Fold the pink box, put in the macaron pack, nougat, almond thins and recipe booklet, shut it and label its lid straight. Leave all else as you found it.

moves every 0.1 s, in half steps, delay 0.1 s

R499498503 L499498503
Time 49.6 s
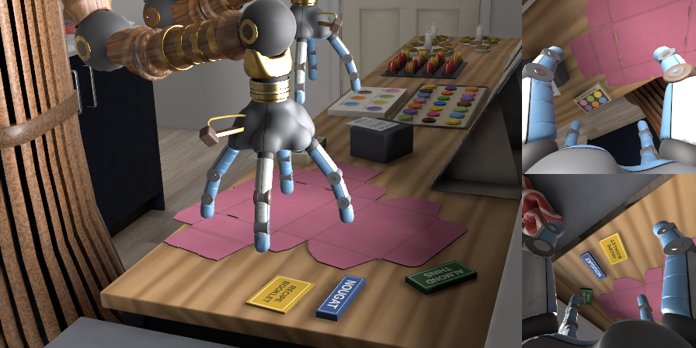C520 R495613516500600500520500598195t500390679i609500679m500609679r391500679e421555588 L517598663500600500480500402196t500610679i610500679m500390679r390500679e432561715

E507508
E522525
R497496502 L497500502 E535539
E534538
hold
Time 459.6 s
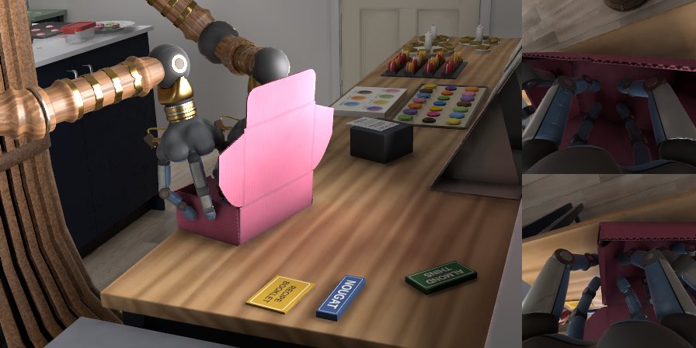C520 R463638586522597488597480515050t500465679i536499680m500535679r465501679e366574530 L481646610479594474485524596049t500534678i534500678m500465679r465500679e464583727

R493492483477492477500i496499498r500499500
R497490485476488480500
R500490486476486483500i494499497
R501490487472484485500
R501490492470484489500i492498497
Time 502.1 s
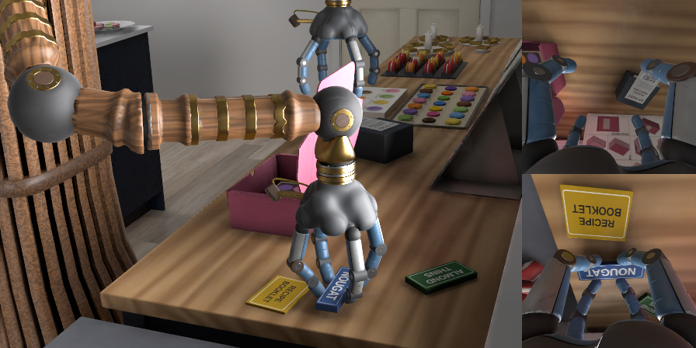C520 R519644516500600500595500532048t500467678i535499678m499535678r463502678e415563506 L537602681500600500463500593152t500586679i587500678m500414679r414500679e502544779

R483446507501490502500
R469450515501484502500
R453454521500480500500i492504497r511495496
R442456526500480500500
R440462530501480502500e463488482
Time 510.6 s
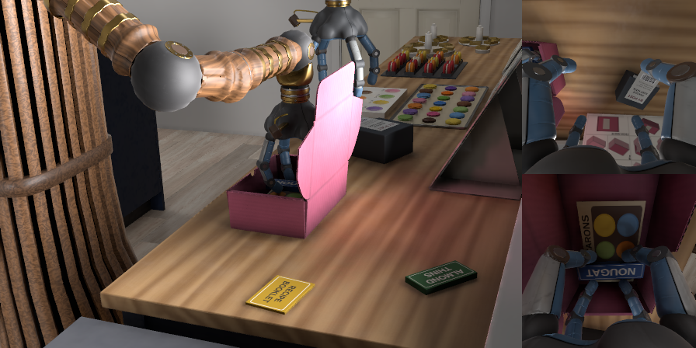C520 R508641622499600501465499594068t500456679i545500679m500544679r454500678e454562533 L537602681500600500463500593152t500586679i587500678m500414679r414500679e502544779

R497494500
R496482498
R496466498
R497452500
R493442497
R489434491500504500500
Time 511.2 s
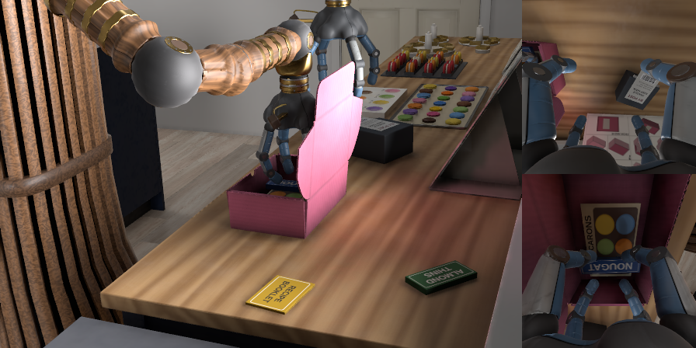C520 R508634622500600501465499594068t500456679i544500679m500544679r456500678e455559532 L537602681500600500463500593152t500586679i587500678m500414679r414500679e502544779

R482436481498508501500
R473452472498508501500
R469472466500508500500e478488469
R467488457500510500500
R464496449500510500500
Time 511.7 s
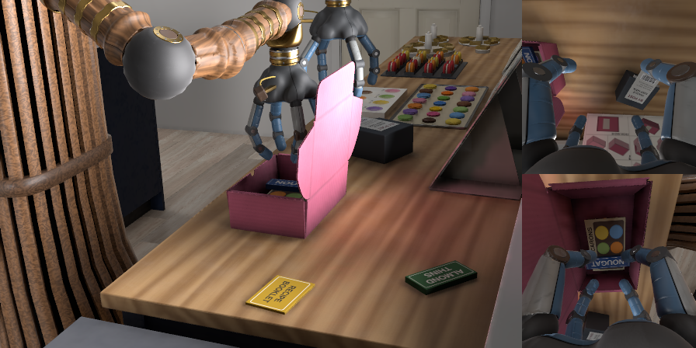C520 R503620616500600500471500596068t500456679i544500679m500544679r456500678e452554525 L537602681500600500463500593152t500586679i587500678m500414679r414500679e502544779

R458500444500510503500
R455500439500510503500
R454500435500508500500
R456502431500508500500
R462502432498510501500e439490455
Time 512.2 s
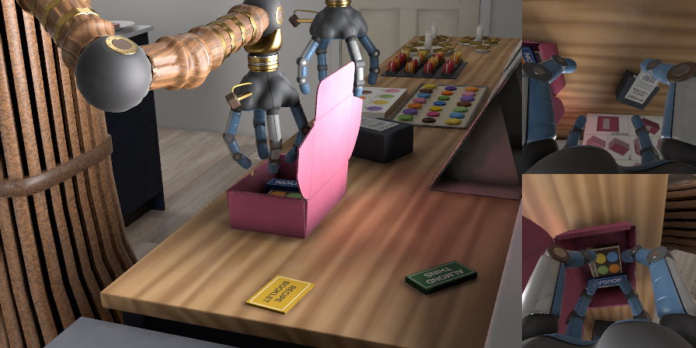C520 R492620600500600500480500598068t500456679i544500679m500544679r456500678e436556512 L537602681500600500463500593152t500586679i587500678m500414679r414500679e502544779

R466502434498510501500
R470500433498510501500
R473500431500510503500
R478500427501508502500
R482498425500508500500
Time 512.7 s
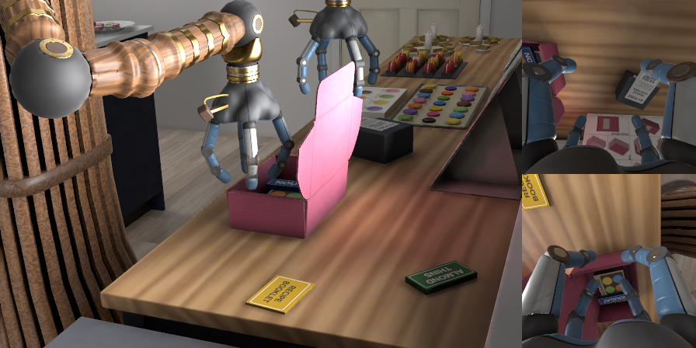C520 R483621581500600500490500599068t500456679i544500679m500544679r456500678e417553501 L537602681500600500463500593152t500586679i587500678m500414679r414500679e502544779

R482498425498508501500
R480500426498510501500
R481502428500510500500
R482504429500508500500
R485504433500508500500
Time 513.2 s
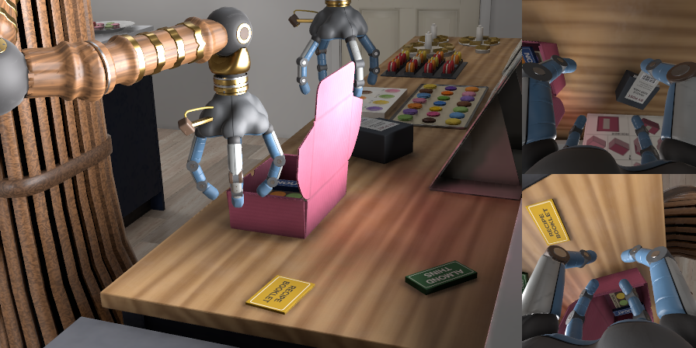C520 R478621561500600501498499600068t500456679i544500679m500544679r456500678e398550494 L537602681500600500463500593152t500586679i587500678m500414679r414500679e502544779

R486502439497510500500
R490502444497510500500
R496502446500508500500
R511500446500508500500
R527500444500508500500
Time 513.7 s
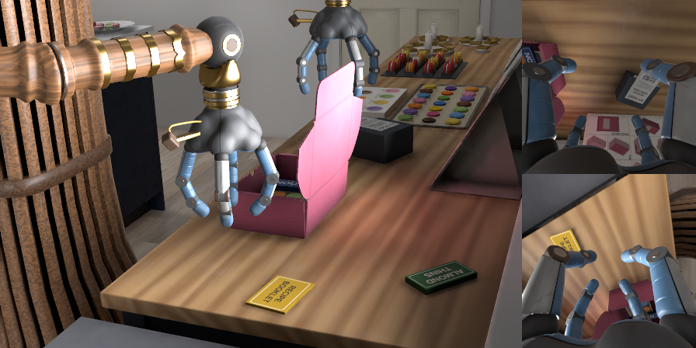C520 R476622544500600500506500600068t500456679i544500679m500544679r456500678e385547491 L537602681500600500463500593152t500586679i587500678m500414679r414500679e502544779

R541502444500506500500e525486497
R554504445497506500500
R562504449497508500500
R565502457499508498500
R566500468499506498500
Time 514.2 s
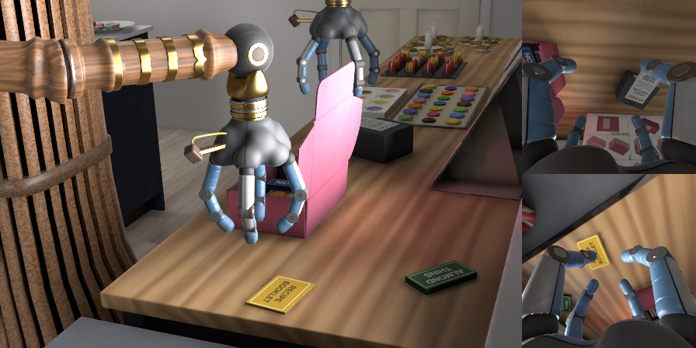C520 R488623528499600500514500599068t500456679i544500679m500544679r456500678e392544491 L537602681500600500463500593152t500586679i587500678m500414679r414500679e502544779

R564500480499508498500
R562500491499506498500
R564502497499506498500e564494514
R567504502499506498500
R572504505499506498500
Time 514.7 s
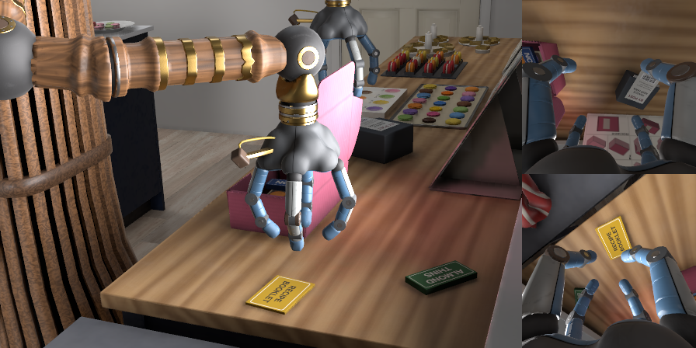C520 R507624522499600501520500598068t500456679i544500679m500544679r456500678e407544493 L537602681500600500463500593152t500586679i587500678m500414679r414500679e502544779

R572508513
R569510518498504497500
R563512520498506497500
R560516519499506498500
R557520519e563502534
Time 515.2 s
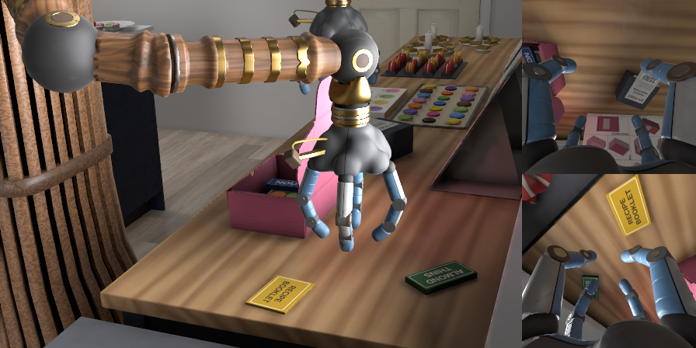C520 R527627525499600500525500597068t500456679i544500679m500544679r456500678e426544501 L537602681500600500463500593152t500586679i587500678m500414679r414500679e502544779

R555522520499502498500
R554522521500504497500
R548518523
R534514520498502497500
R522510514
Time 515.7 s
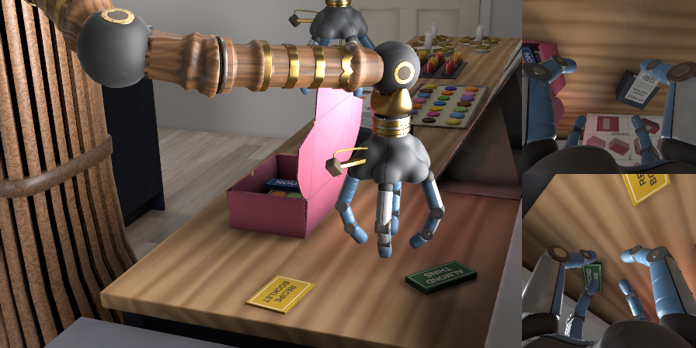C520 R543633531499600501528499596068t500456679i544500679m500544679r456500678e442546511 L537602681500600500463500593152t500586679i587500678m500414679r414500679e502544779

R509504506
hold
hold
hold
R497506500t500496500i504500500m500505500r495500500
